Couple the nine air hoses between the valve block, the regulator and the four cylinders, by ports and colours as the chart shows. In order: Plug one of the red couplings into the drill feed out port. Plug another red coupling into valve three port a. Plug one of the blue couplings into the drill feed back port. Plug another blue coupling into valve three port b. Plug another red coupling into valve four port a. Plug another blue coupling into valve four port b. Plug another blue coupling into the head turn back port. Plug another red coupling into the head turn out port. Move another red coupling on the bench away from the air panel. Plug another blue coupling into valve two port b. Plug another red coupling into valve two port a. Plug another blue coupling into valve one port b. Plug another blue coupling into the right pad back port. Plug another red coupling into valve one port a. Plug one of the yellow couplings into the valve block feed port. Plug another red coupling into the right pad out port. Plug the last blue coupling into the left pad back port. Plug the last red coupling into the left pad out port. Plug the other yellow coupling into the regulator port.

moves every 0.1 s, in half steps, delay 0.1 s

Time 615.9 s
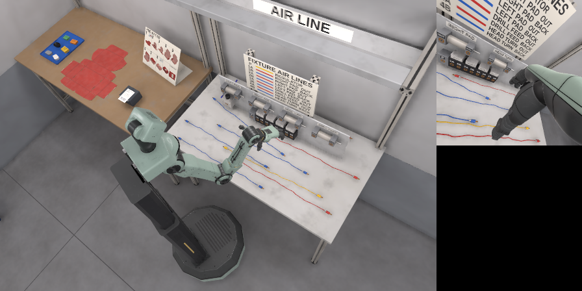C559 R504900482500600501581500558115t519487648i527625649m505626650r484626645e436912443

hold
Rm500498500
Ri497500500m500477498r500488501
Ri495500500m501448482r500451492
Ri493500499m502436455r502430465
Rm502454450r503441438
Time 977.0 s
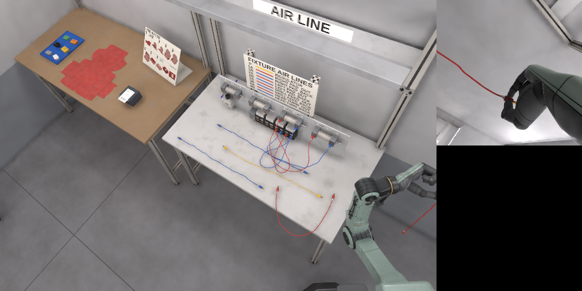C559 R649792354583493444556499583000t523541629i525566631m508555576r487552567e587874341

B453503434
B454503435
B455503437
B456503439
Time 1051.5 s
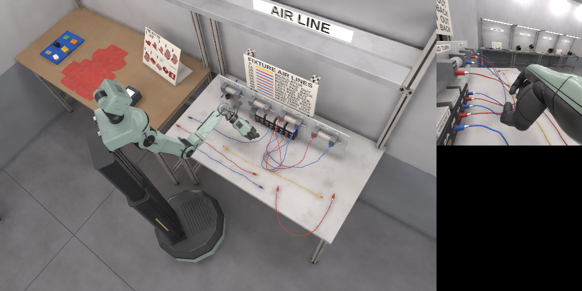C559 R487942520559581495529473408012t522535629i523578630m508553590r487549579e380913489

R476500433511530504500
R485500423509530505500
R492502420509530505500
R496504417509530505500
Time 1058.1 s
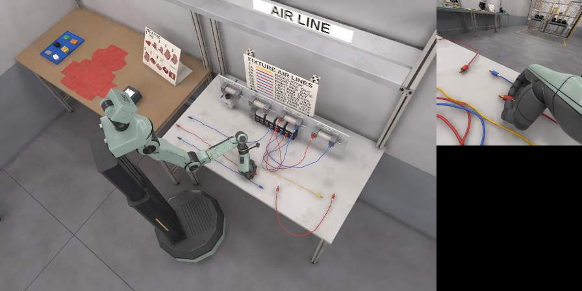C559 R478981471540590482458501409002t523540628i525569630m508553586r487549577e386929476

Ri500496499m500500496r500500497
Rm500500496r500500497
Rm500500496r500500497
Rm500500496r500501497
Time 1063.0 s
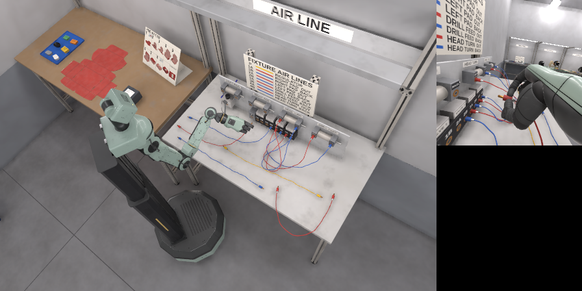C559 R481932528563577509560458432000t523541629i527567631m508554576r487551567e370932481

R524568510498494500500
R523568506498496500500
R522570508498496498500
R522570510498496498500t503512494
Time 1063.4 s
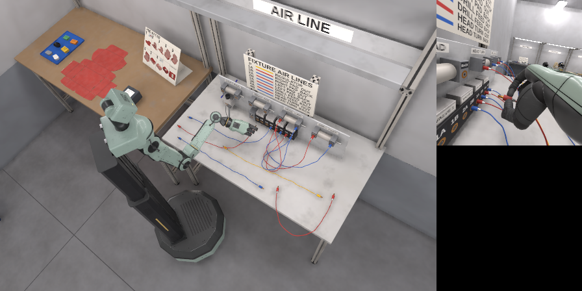C559 R486947531563577509563456435000t523541629i527567631m508554576r487551567e371932481

R524568512498494500500
R527564514498494500500
R532558521498494498500
R536552530496494499500
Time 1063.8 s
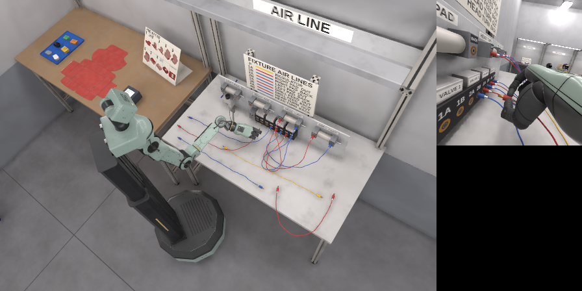C559 R492962534563577510565455439000t524541629i527567631m508554576r487551567e374931483

R535534537
R531516539
R522504533500498502500
R516500522
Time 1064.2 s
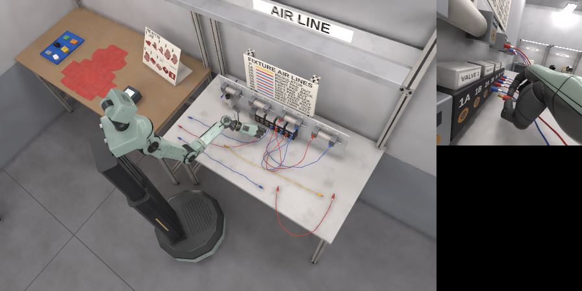C559 R500968542563577510566453441000t524541629i527567631m508554576r487551567e382927491

R508498511t502510495i500491495
Rt502506497i499495497
Rt501505498i499496498
hold
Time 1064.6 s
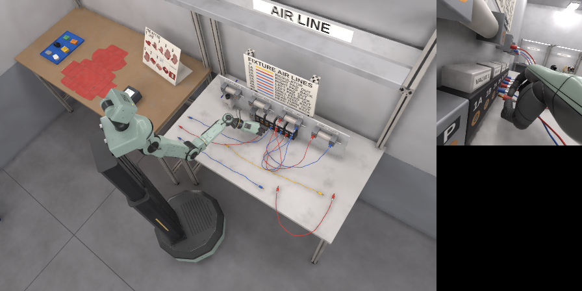C559 R501968544563577510567454442000t525541628i525567631m508554576r487551567e383926492

hold
hold
hold
R502500502498498500500t500506497i501494497
R503500506496494503500
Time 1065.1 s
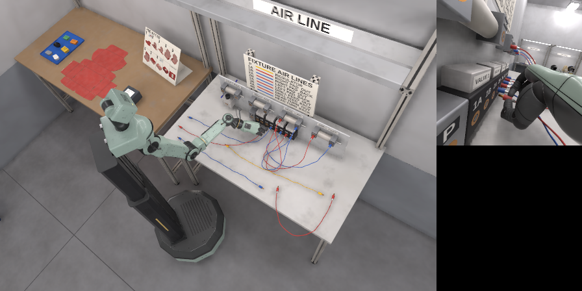C559 R501968544563577510567454442001t524541629i524568631m508554576r487551567e383926492

R503500506496492503500
R503500506496492503500
R503500506
R505500507
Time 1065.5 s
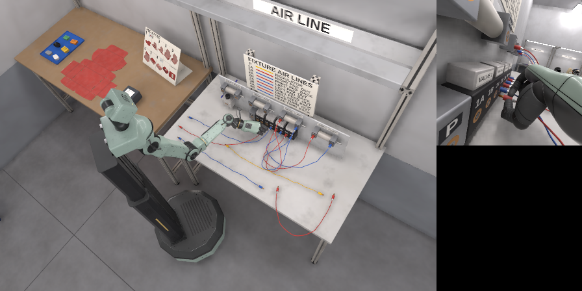C559 R502968546561579511571453447000t524541628i524568631m508554576r487551567e384926492

hold
R503500504
R500500502
R500498502
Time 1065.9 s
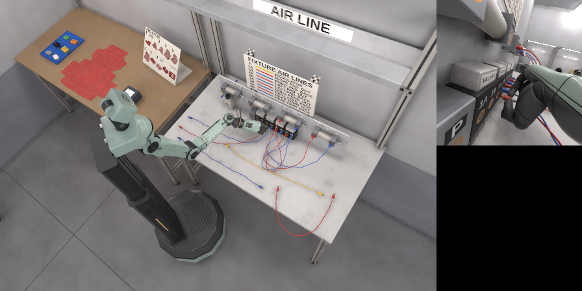C559 R503968547561579511571453447000t524541628i524568631m508554576r487551567e384925493

R500500502
hold
R502500502
R503498504
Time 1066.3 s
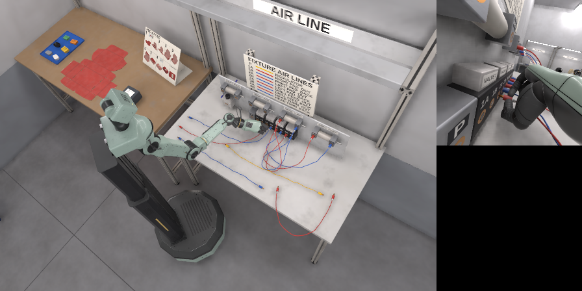C559 R503968547561579512571453447000t524541628i524568631m508554576r487551567e385925493

hold
R500500502
R502500502
R503500504
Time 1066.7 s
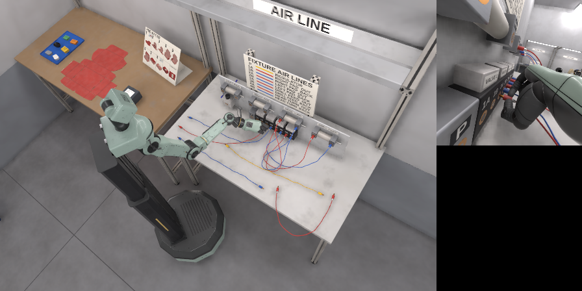C559 R503968548561579512571453447000t524541628i524568631m508554576r487551567e385925494

hold
R503500504
Rt501508497i502492496
R503500504t501510496i502490495
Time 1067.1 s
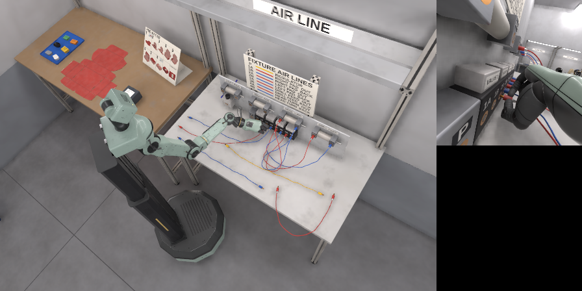C559 R503968548561579512571453447000t523541628i525568631m508554576r487551567e385924494

Rt501511495i502489494
R500500500t502512494i502488493
Rt502513494i503487493
R500502500t502514494
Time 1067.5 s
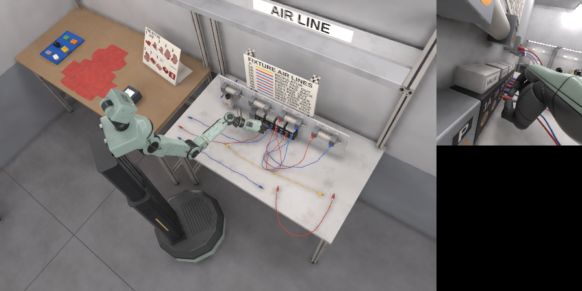C559 R503968548561579512571453447000t524542628i526568631m508554576r487551567e385924494

Ri501486492
Ri499485490
hold
Rt502511495i502489494
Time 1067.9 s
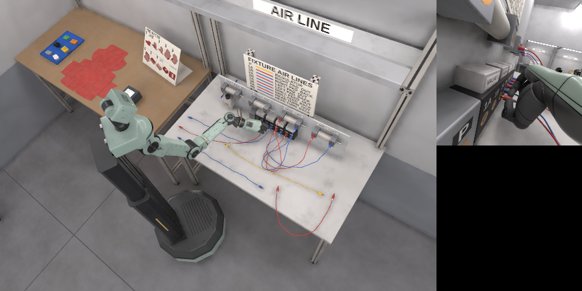C559 R503968548561579511571453447000t523542629i524567631m508554576r487551567e385924494

Rt502512494i503487493
R500500502t502515492i503485491
Rt502511495i502489494
Rt502512494i501487492
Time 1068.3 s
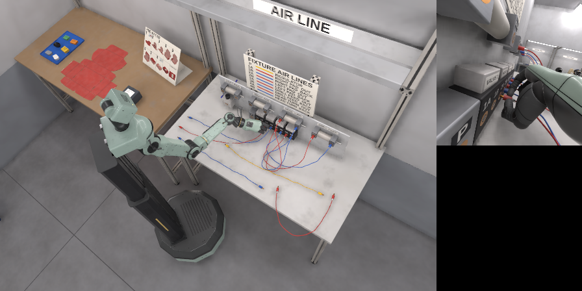C559 R503968548561579512571453447000t523542629i526568631m508554576r487551567e386924494

R501500506t502514492i501484490
Rt503517491i502482489
R501500508500498500500t502519489i501480486
Rt504521488i503478485
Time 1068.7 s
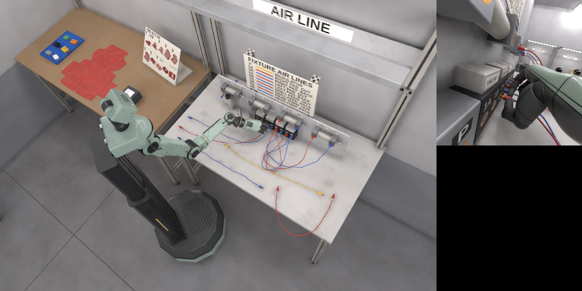C559 R503968548561579512571453447000t523543628i525568631m508554576r487551567e386924494

R503500506t505523486i505477484
R505500507
R505500507
R506500509
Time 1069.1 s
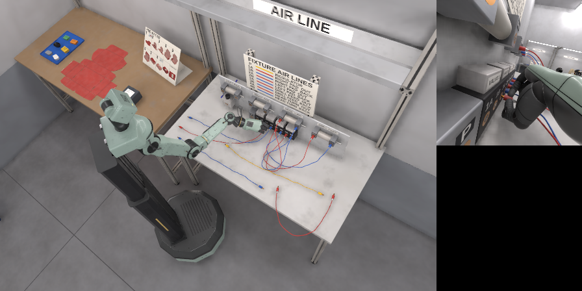C559 R504968549561579512571453447000t523543628i524567631m508554576r487551567e386924495

R506500509
R508500511
R508500513
R509500515
